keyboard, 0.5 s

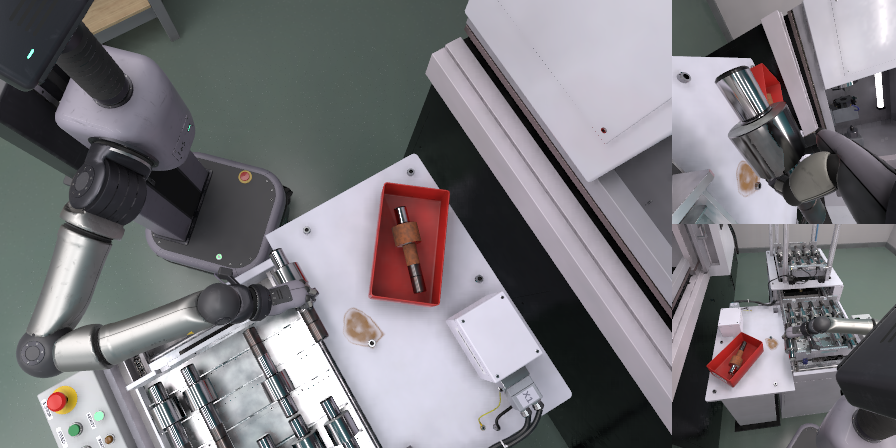R -64 974 61, 31 92 -23, 89 -19 43, 2, tips 15 31 102, 21 45 104, 8 45 103, -8 37 47. Camera 1120, 0 98 22, 100 0 0

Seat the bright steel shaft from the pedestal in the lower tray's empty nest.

> a67 f4 s96 i2 q1 l1 x2
